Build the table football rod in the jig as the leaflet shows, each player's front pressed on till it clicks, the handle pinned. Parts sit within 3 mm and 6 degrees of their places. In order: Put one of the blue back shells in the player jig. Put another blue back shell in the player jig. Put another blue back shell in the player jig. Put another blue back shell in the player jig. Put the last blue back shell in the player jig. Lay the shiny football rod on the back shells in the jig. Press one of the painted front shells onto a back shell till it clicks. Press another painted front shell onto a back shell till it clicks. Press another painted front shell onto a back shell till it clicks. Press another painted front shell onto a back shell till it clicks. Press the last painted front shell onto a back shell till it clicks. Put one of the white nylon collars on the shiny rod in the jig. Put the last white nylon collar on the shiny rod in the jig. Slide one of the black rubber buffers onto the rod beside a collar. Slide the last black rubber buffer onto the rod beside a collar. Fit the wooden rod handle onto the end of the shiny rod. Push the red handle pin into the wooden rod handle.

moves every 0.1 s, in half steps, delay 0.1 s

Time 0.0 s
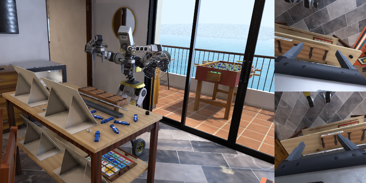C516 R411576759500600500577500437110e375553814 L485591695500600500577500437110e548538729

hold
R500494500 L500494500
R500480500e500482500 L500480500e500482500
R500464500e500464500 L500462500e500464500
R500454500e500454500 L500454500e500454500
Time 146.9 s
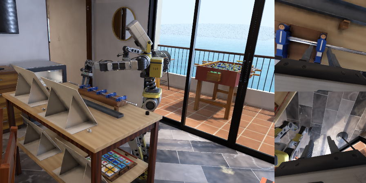C516 R472604829500600500464500593046e532564866 L382631729481596477423500564046e437574685

L502498500
L502476498
L501454490500500502494
L499456454498506506500
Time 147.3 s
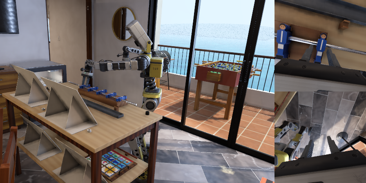C516 R472604829500600500464500593046e532564866 L383628729481596477423500564044e437572683

L499472414495512510500
L500488388495516512500
L503496382493518512500
L503498382493518512500
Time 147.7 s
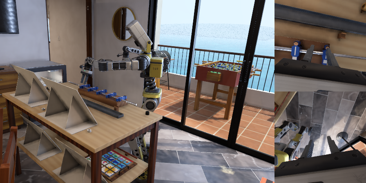C516 R472604829500600500464500593046e532564866 L383622710471593477430496571040e440571661

L501496382493518514500e544490392
L501496382491516514500
L501496382491516514500
L503498382491516512500
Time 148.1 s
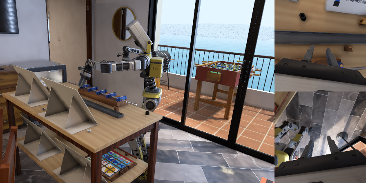C516 R472604829500600500464500593046e532564866 L383621688460589476439494579040e447569643

L503496380489516511500
L501496380489516513500
L501496382489516513500
L503496382489516513500
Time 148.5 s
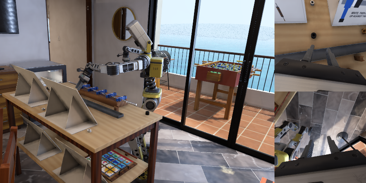C516 R472604829500600500464500593046e532564866 L383621663449583476450495586040e462569626

L503496382489516513500
L503496384489514513500
L502494394489512511500
L501496418489510509500
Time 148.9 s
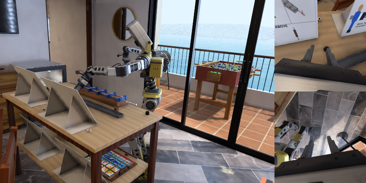C516 R472604829500600500464500593046e532564866 L384620637439575476460497592040e479568615

L499496446494506508500
L500500472
L500500492
hold
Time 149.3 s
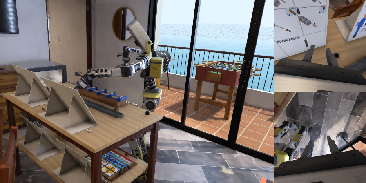C516 R472604829500600500464500593046e532564866 L384619624434571476465500594040e486567612

hold
hold
B500500492
B500500478
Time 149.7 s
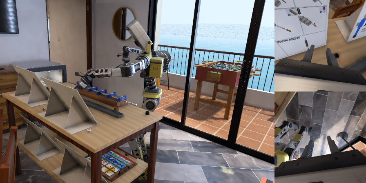C516 R472604829500600500464500593046e532564866 L384619625434571475465500594040e486567612

B500500462
R502500502 L498500504 B500500449
B500500439
L500500502498502500500 B500500432
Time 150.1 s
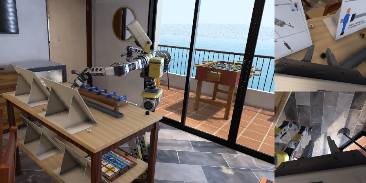C516 R487604837500600500478500598046e552564865 L369619648431571486479500598040e468567620

B500500428
R502500500 L500500502500500500500 B500500428
B500500433
R500500500 B500500441
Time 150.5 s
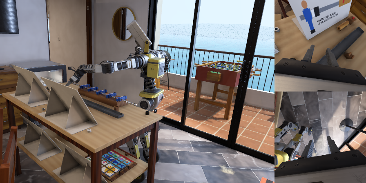C516 R507604844500600500497500600046e573564860 L355619681429571499499500600040e450567632

L500498498 B500500452
B500500465
R498500500 L500500496 B500500480
B497500493
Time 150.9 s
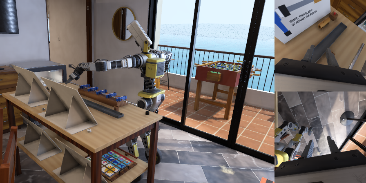C516 R522604846500600500510500600046e591564853 L350619704430571508512500599040e436567646

L500502496 B487500500
R500500498 B473500501
L504496496 B459500500
B448500500
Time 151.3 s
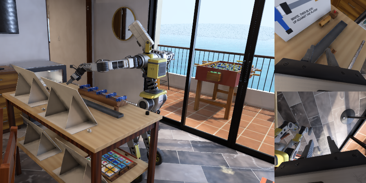C516 R527604842500600500510500599046e596564849 L355620700430571508512500599040e439567643

B442500500
B440500500
B443500500
B450500500
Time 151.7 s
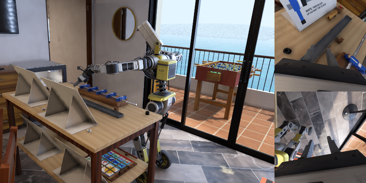C516 R550604825500600500510500599046e620564831 L378619683430571508512500599040e464567625

B460500500
B474500500
B489500500
B499500505
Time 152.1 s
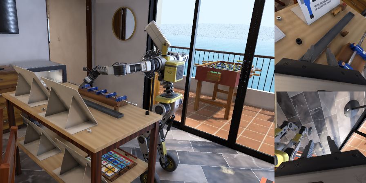C516 R560604817500600501510499599046e630564824 L388619675430570509512500599040e473567618

B502500515
B501500528
R500498498 L500500496 B499500539
L500500496 B499500550
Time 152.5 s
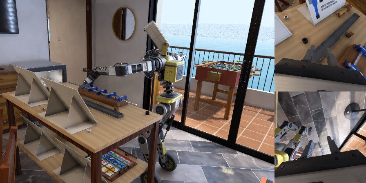C516 R553604817500600500505500600046e625564826 L390619666429571504506500600040e477567614

R498500500 B499500559
L500500498 B500500566
L502500498500498500500 B500500571
B500500576
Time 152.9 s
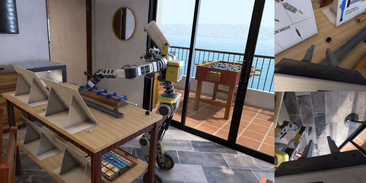C516 R533604812500600500486500599046e604564834 L400619633430571491488500599040e494567599

R498500500 L500500500 B500500578
B500500578
R500500500 B500500576
B500500573
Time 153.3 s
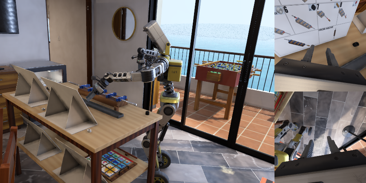C516 R507604799500600500461500592046e566564838 L425619591435571473462500593040e528567582

B500500567
B500500559
B500500550
L498500502 B500500540
